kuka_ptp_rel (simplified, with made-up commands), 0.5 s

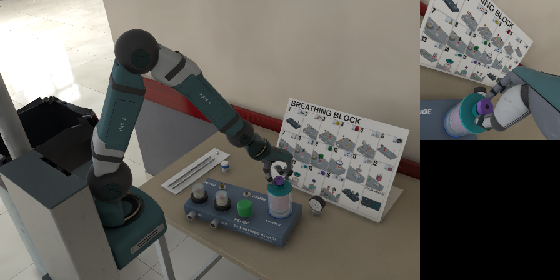R joints 31 18 130 -5 0, 475 -230 181, 0 -1 -100, 86 -51 1, 22, tips 14 21 125, 16 72 125, 7 44 70. Torso joints 693. Base. Camera -354 -816 996, 58 61 -54, 66 -74 -12

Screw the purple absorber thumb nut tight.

GRIP(0.3)
SET_thumb({thumb_x -7.9, thumb_y 15.7, thumb_z -0.6})
SET_index({index_x 8.8, index_y -15.0, index_z -1.2})
